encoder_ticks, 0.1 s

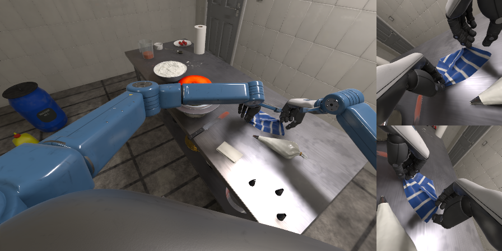R joints 38 50 -33 100 52 -70 14, 786 -369 62, 0 0 -100, 96 28 0, 28, tips 21 42 177, 30 91 178, 6 91 178, -18 92 172, -40 95 155. L joints 74 8 -87 81 41 -68 62, 800 -182 38, 0 1 -100, -95 31 0, 0, tips 22 -58 177, 30 -75 179, 6 -70 178, -18 -70 173, -39 -73 155. Torso joints 381. Camera 136 15 652, 65 16 -75, 23 -97 0
2481,2621,1675,3189,2643,1252,2207,28,21,42,177,30,91,178,6,91,178,-18,92,172,-40,95,155,2888,2134,1061,2966,2520,1269,2750,0,22,-58,177,30,-75,179,6,-70,178,-18,-70,173,-39,-73,155,381

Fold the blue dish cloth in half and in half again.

2459,2621,1672,3209,2609,1256,2245,28,22,42,177,30,91,178,6,91,178,-18,92,173,-39,95,155,2888,2141,1062,2969,2531,1288,2720,0,25,-85,166,28,-59,172,6,-63,174,-18,-71,173,-39,-74,155,381
